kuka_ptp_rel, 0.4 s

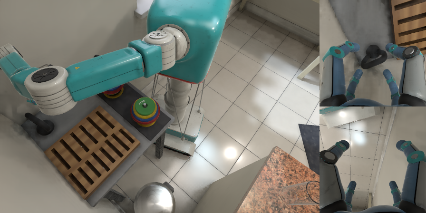R joints -15 53 -42 119 25 -69 106, 151 -333 668, 0 0 -100, 53 -85 0, 109, tips 0 -61 123, 61 0 123, 0 62 124, -61 0 123. L joints 80 76 -90 85 -79 74 -149, 494 443 973, -1 0 -100, -99 -14 1, 65, tips 0 39 123, 40 0 123, 0 -39 123, -40 0 123. Torso joints 489. Base. Camera -93 686 1670, 14 -45 -88, -94 -33 2

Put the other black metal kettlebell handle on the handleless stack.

R: GRIP(109.1)
L: PTP_REL {A1 -2.76, A2 -4.83, A3 0.32, A4 -16.19, A5 2.72, A6 0.06, A7 2.04}
L: GRIP(65.8)
